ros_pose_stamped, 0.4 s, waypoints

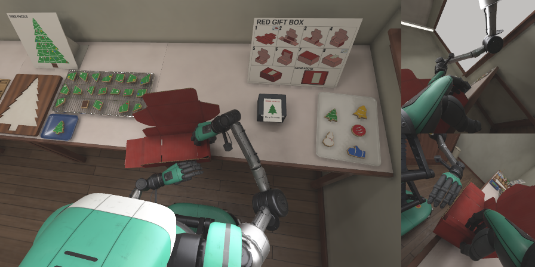R 461 -80 860, 0 3 -100, -19 98 3, 35, tips 15 25 124, 21 74 125, 4 75 125, -12 72 121, -28 72 109. L 321 -44 817, 31 -70 -64, -26 59 -77, 80, tips 15 0 124, 21 -94 125, 4 -94 125, -12 -95 122, -27 -95 107. Base. Camera 149 -210 1764, 36 16 -92, 13 -98 -12
right_pose: {position: {x: 0.4607, y: -0.0804, z: 0.8599}, orientation: {x: -0.095, y: 0.995, z: 0.016, w: 0.001}}
right_gripper: {position: 0.0354}
right_thumb: {thumb_x: 0.0153, thumb_y: 0.0245, thumb_z: 0.1237}
right_index: {index_x: 0.0208, index_y: 0.0744, index_z: 0.1249}
right_middle: {middle_x: 0.0043, middle_y: 0.0755, middle_z: 0.1246}
right_ring: {ring_x: -0.0122, ring_y: 0.0722, ring_z: 0.1214}
right_little: {little_x: -0.0280, little_y: 0.0723, little_z: 0.1091}
left_pose: {position: {x: 0.3206, y: -0.0437, z: 0.8165}, orientation: {x: -0.185, y: 0.887, z: -0.414, w: 0.087}}
left_gripper: {position: 0.0797}
left_thumb: {thumb_x: 0.0147, thumb_y: 0.0003, thumb_z: 0.1243}
left_index: {index_x: 0.0208, index_y: -0.0944, index_z: 0.1255}
left_middle: {middle_x: 0.0039, middle_y: -0.0944, middle_z: 0.1252}
left_ring: {ring_x: -0.0121, ring_y: -0.0951, ring_z: 0.1220}
left_little: {little_x: -0.0273, little_y: -0.0953, little_z: 0.1069}
base: {forward: 0.0000, left: 0.0000, turn_left: 0.000}

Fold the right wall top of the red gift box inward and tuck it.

right_pose: {position: {x: 0.4620, y: -0.0894, z: 0.8488}, orientation: {x: -0.093, y: 0.996, z: -0.002, w: 0.001}}
right_gripper: {position: 0.0318}
right_thumb: {thumb_x: 0.0154, thumb_y: 0.0256, thumb_z: 0.1234}
right_index: {index_x: 0.0208, index_y: 0.0728, index_z: 0.1249}
right_middle: {middle_x: 0.0042, middle_y: 0.0724, middle_z: 0.1246}
right_ring: {ring_x: -0.0120, ring_y: 0.0714, ring_z: 0.1214}
right_little: {little_x: -0.0279, little_y: 0.0721, little_z: 0.1091}
left_pose: {position: {x: 0.3210, y: -0.0440, z: 0.8163}, orientation: {x: -0.185, y: 0.887, z: -0.414, w: 0.087}}
left_thumb: {thumb_x: 0.0147, thumb_y: -0.0003, thumb_z: 0.1247}
left_index: {index_x: 0.0213, index_y: -0.0940, index_z: 0.1255}
left_middle: {middle_x: 0.0039, middle_y: -0.0945, middle_z: 0.1252}
left_ring: {ring_x: -0.0121, ring_y: -0.0952, ring_z: 0.1220}
left_little: {little_x: -0.0280, little_y: -0.0959, little_z: 0.1067}
base: {forward: 0.0000, left: -0.0001, turn_left: 0.000}
